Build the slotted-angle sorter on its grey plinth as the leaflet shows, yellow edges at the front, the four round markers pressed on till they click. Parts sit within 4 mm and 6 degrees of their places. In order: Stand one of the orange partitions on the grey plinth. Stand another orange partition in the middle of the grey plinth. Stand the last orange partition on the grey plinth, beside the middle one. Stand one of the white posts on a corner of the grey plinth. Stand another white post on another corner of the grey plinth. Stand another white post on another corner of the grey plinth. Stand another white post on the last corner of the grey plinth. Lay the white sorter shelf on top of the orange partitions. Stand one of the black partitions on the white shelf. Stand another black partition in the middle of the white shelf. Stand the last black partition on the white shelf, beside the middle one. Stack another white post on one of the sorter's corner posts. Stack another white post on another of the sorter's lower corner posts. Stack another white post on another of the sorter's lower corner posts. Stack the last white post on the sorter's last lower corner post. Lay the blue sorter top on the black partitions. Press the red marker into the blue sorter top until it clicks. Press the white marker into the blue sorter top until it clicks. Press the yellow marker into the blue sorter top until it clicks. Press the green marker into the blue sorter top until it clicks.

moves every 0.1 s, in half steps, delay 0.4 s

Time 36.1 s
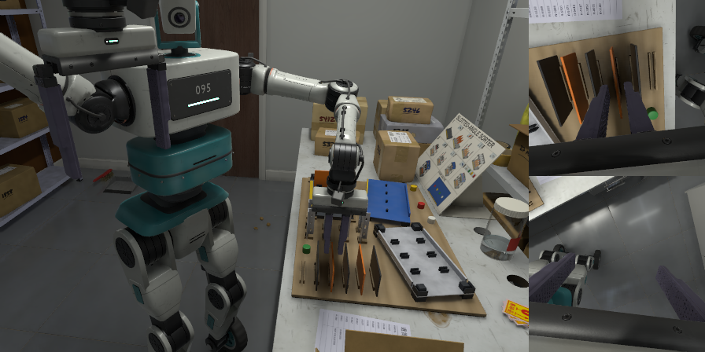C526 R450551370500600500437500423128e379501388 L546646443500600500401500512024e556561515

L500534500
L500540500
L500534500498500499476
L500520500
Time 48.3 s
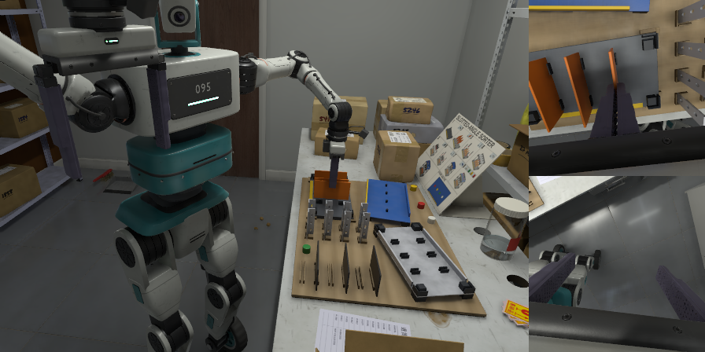C526 R450551370500600500437500423128e379500388 L560646535500600500488500401003e527551597

L500512500
hold
hold
hold
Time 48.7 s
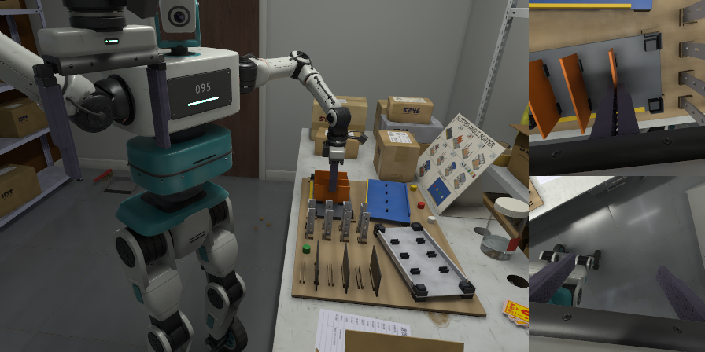C526 R450551370500600500437500423128e379500388 L560651535500600500488500401003e529552596

hold
hold
hold
L500478500
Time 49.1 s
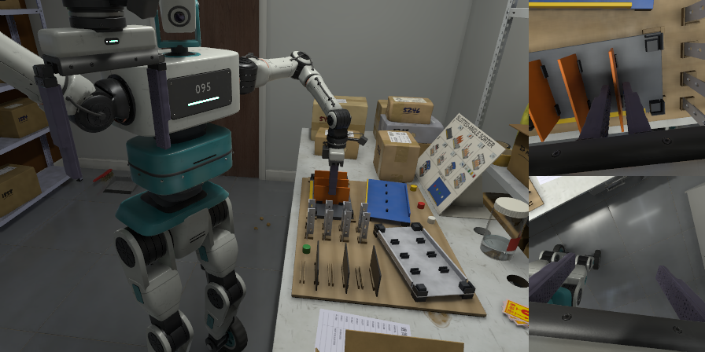C526 R450551370500600500437500423128e379500388 L560652535500600500488500401020e529552595

L501458496500500500518e484502510
L503452477
L508456449
L514462413
L517470385e586500420
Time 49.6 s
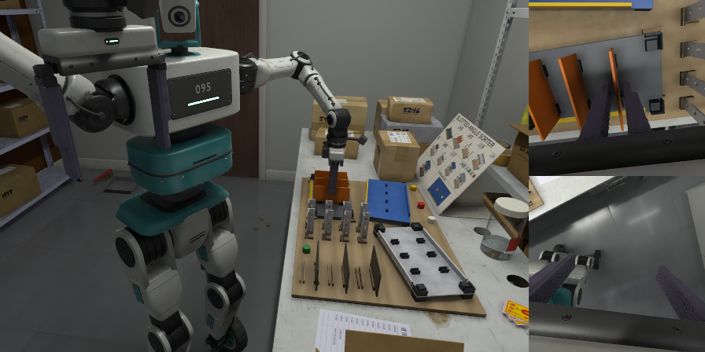C526 R450551370500600500437500423128e379500388 L560650535500600500488500401020e529552596

L519478379e586494407
L516488392
L511502424
L505512455
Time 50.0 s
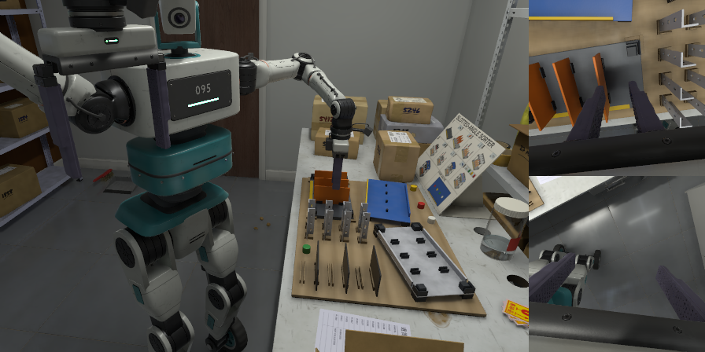C526 R450551370500600500437500423128e379501388 L561640524500600500488500401038e534553591

L504510480
hold
L500502500
hold
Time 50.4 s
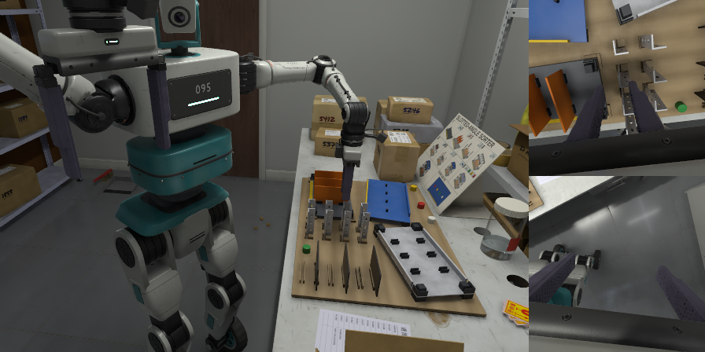C526 R450551370500600500437500423128e379501388 L564637501500600501488501401038e549552572

hold
hold
L500518500
L499536502
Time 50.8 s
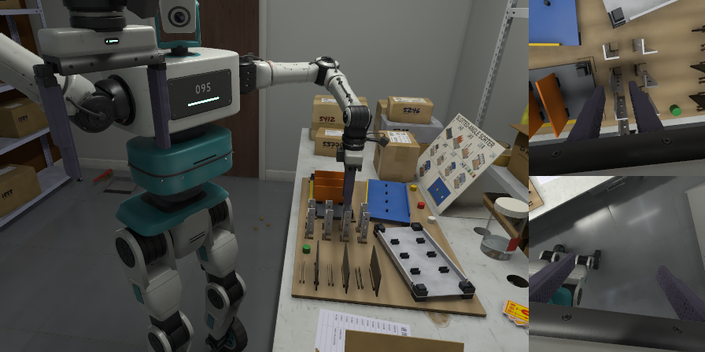C526 R450551370500600500437500423128e379500388 L565639499500600500488500401038e550553570

L499542502
L500538500500500500462
L500522500
hold
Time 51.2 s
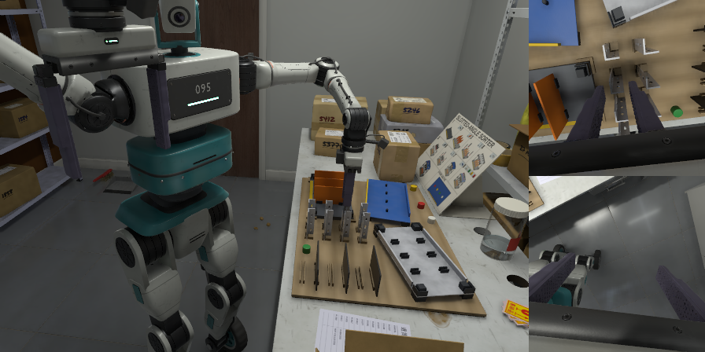C526 R450551370500600500437500423128e379500388 L564642499500600500488500401038e550553570

hold
hold
hold
hold
